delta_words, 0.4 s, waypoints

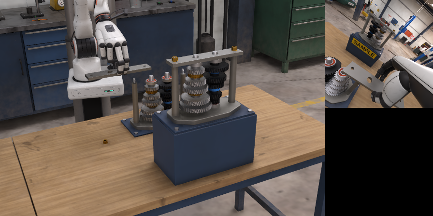R -191 594 1650, 2 100 -6, 43 -6 -90, 46, tips 21 34 176, 33 100 178, 9 100 178, -14 61 80, -31 59 72. Base. Camera 1676, -1 43 91, 100 2 0

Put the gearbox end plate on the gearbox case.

R right 142 down 4 away 61 tipright 1 close 14t503535489i498482496m500482494r500500500l501499500 B500500500
